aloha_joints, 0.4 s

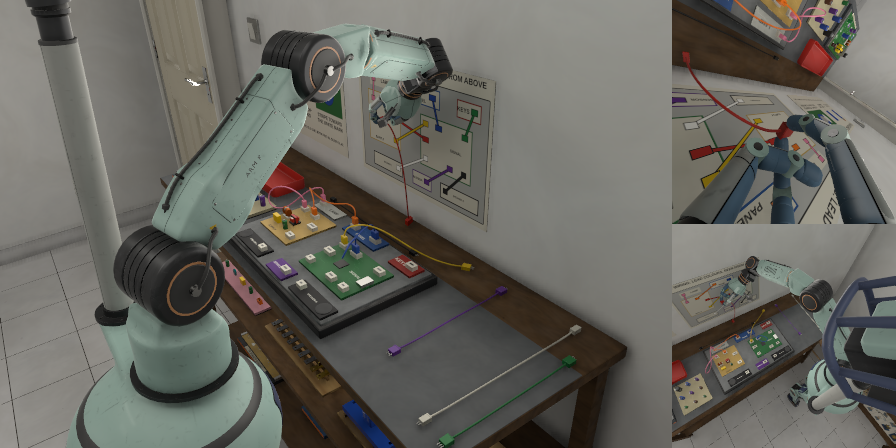R joints -14 43 62 51 62 -94, 632 342 306, 8 74 -66, 2 67 75, 25, tips 0 29 102, 15 4 147, -16 5 150. Torso joints 320. Base. Camera -134 -715 758, 43 76 -49, 84 -53 -8
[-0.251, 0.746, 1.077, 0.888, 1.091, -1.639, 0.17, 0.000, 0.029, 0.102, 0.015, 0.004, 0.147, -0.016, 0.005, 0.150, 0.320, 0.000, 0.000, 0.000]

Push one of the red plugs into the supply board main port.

[-0.241, 0.707, 1.101, 0.818, 1.114, -1.585, 0.07, 0.000, 0.028, 0.101, 0.003, 0.002, 0.143, -0.003, 0.004, 0.145, 0.320, 0.000, 0.000, 0.000]
